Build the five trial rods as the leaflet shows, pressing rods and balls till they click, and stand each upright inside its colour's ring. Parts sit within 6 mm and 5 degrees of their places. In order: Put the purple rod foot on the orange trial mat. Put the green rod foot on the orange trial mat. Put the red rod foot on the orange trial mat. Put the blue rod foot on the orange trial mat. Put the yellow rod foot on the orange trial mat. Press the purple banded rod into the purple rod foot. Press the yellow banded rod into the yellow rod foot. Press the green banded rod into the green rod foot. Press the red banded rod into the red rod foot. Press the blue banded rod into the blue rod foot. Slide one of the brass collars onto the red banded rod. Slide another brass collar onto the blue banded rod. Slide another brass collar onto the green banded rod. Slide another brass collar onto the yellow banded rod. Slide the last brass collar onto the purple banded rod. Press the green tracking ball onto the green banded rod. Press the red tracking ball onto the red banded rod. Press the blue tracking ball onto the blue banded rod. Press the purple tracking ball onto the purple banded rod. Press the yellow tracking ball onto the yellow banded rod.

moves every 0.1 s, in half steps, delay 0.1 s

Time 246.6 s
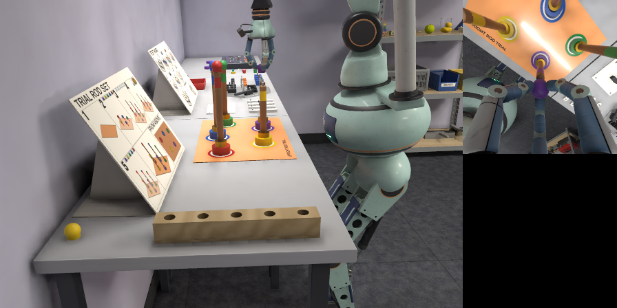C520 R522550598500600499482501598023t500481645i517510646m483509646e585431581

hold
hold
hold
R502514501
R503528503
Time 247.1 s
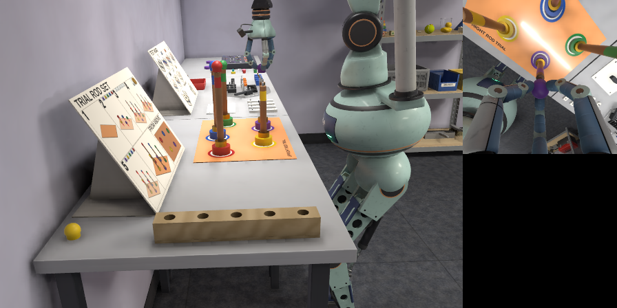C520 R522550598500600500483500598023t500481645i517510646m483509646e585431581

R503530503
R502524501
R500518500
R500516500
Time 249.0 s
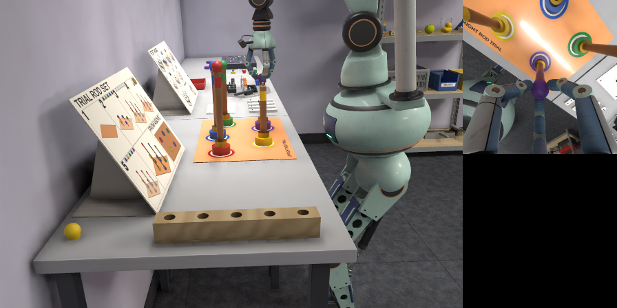C520 R522559599500600500482500598028t500478645i520511645m481510645e579432583

Rt500492501i507505501m492505501
Rt500496501i504503501m496503501
hold
hold
R500478500t500499500i501500500m499501500
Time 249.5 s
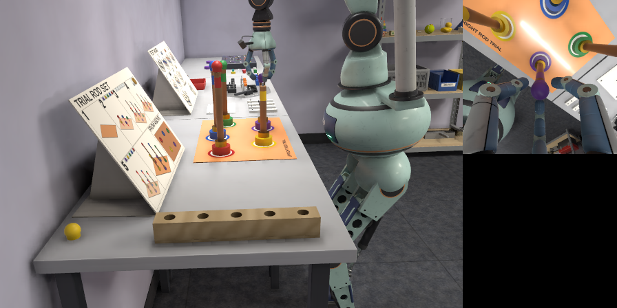C520 R522559599500600500482500598044t500470647i526515646m474514646e578432583

R500454500t500497500i502501500m498502500
R502430501499500504500
R502418501497500509500m499501500
R503426499497500509500
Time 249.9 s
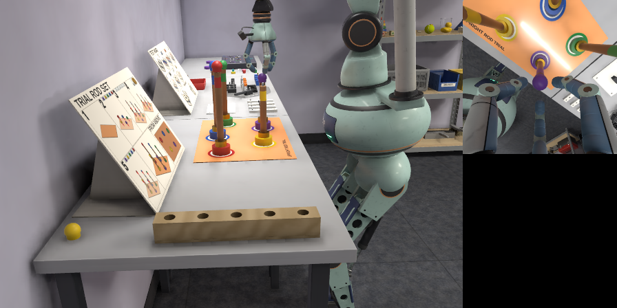C520 R522550599499600499482500598048t500468647i527516647m473516646e586431581

R500446500498500506500
R497470501
hold
hold
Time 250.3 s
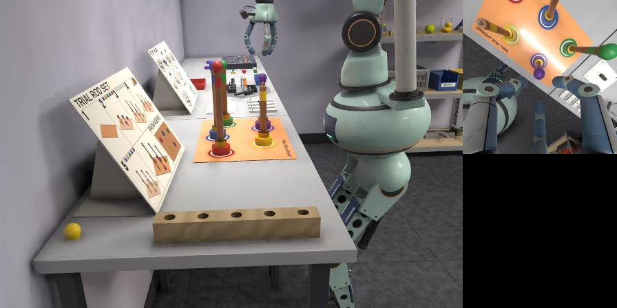C520 R522538599493600498483501598049t500468647i528516647m472516647e597430577

hold
hold
B500502500
B501505500
B501508500
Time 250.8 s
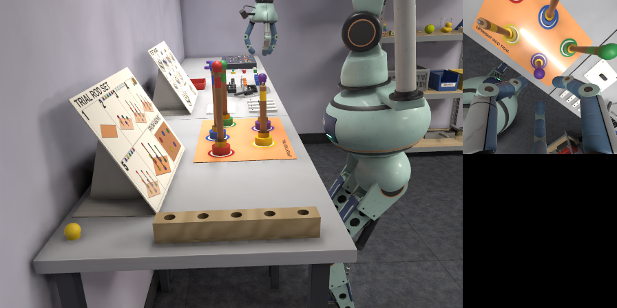C520 R522538599494600498483501598049t500468647i528516647m473516647e597430577

B502512500
R501500498 B503516500
B503519500
B503521500
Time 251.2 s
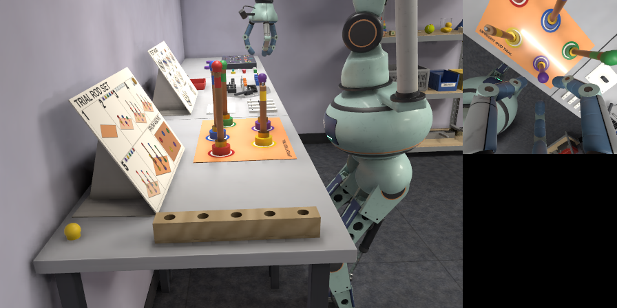C520 R521538594494600498483501598049t500468647i528516647m472516647e596430572

B504524500
B505528500
B505530500
B505531500
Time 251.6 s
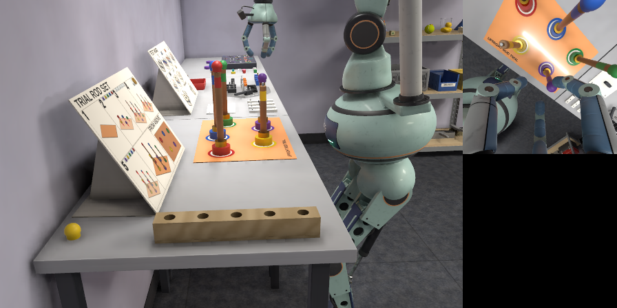C520 R520538583494600498483501598049t500468647i528516647m473516647e594430562

B505534500
B506536500
B506537500
B506538500
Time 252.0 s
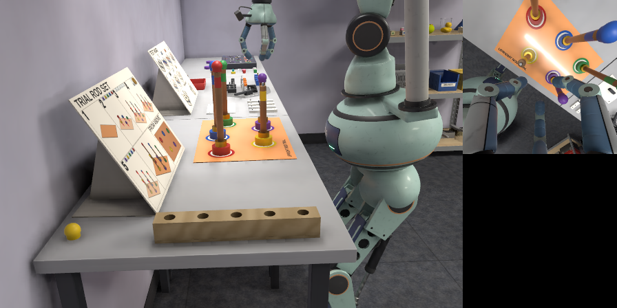C520 R518538571494600498483501598049t500468647i528516647m472516647e592430547

B506538500
B506539500
B506539500
B506538500
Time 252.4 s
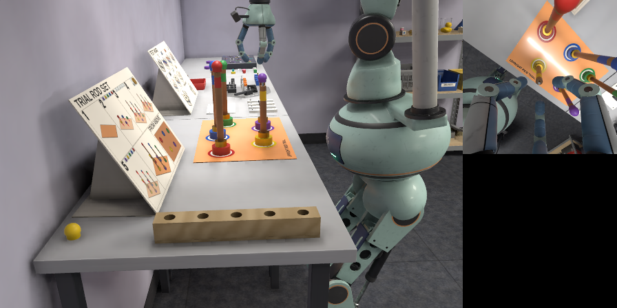C520 R515538552494600498483501598049t500468647i528516647m472516647e589430531

B506538500
B506538500
B506536500
B506534500
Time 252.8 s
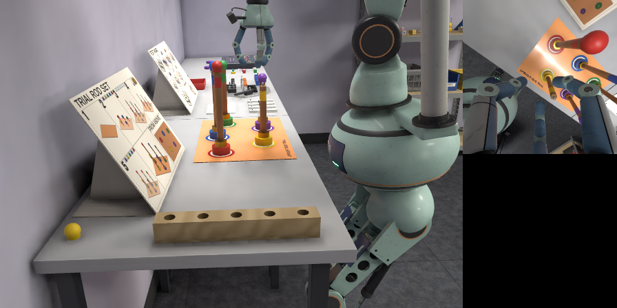C520 R512538535494600498483501598049t500468647i528516647m472516647e587430514

B506533500
B505531500
B504529500
B504526500
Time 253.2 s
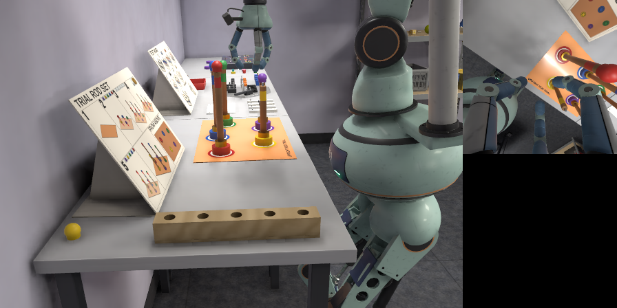C520 R509538521494600498483501598049t500468647i528516647m473516647e584430500

B504523500
B504520500
B503517500
B502514500
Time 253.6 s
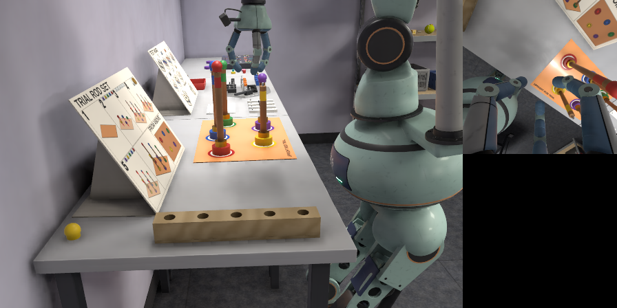C520 R508538511494600498483501598049t500468647i528516647m473516647e583430489

B501510500
B501507500
hold
hold
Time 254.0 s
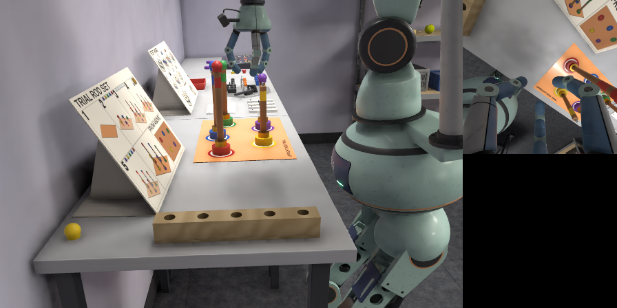C520 R507538506494600498483501598049t500468647i528516647m473516647e582430484

hold
hold
hold
R480500484500496500500
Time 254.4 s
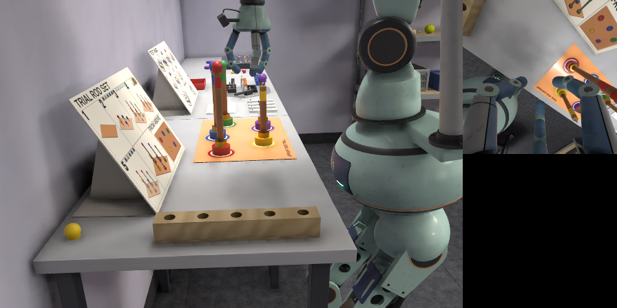C520 R507538506494600498483501598049t500468647i528516647m473516647e582430484

R458502469500490500500
R436510455502484501500
R423518444502478501500
R419524431502474501500
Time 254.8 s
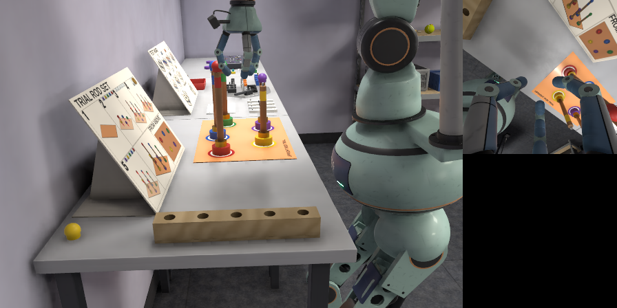C520 R499539500494600498476500597049t500468647i528516647m472516647e575430487

R423526427499472502500
R429524422499470502500
R433524417499466502500
R438524413501466503500
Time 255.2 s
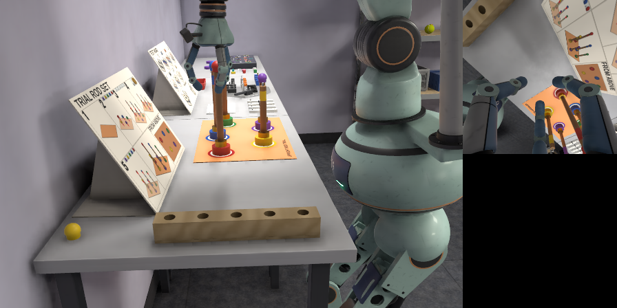C520 R482544484494600498456499590049t500468647i528516647m473516647e558433487

R441522412501466503500
R445520407501464503500
R449520408499462502500
R449520407499462502500
